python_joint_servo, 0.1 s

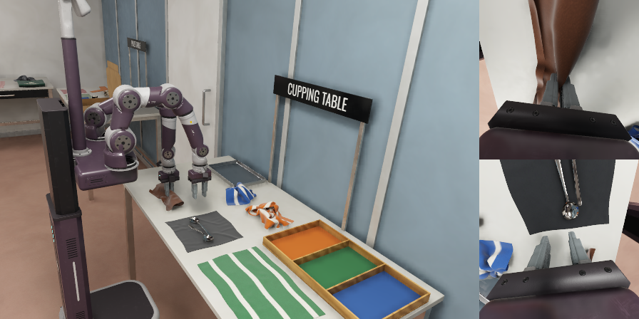R joints 5 12 64 81 1 22 -95, 394 -218 125, 0 1 -100, -100 1 0, 38. L joints -30 61 7 113 3 -2 -64, 344 25 34, 0 0 -100, 100 -1 0, 11. Torso joints 804. Base. Camera -288 -1559 885, 52 78 -36, 84 -53 6
right.servo_j([0.089, 0.218, 1.116, 1.414, 0.014, 0.391, -1.664])
right.gripper.move(0.038)
left.servo_j([-0.525, 1.067, 0.127, 1.976, 0.058, -0.030, -1.109])
left.gripper.move(0.011)
torso.move(0.804)
base.move(0.000, 0.000, 0.000)

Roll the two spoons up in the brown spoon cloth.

left.servo_j([-0.526, 1.052, 0.107, 1.997, 0.082, -0.014, -1.132])
left.gripper.move(0.006)
